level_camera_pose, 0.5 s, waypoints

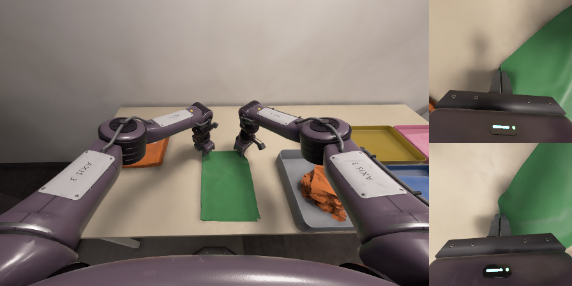R 143 665 472, -4 100 -3, -70 -5 -72, 3. L -52 657 478, 1 100 10, 70 6 -71, 2. Base. Head 0 50. Camera 679, 0 77 64, 100 0 0
R536666368496600497430495428003 L487664370501600510570506429002 B500500500 E500500

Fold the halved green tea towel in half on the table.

R537660365487599505440497420001 L486660367513599506561497421001
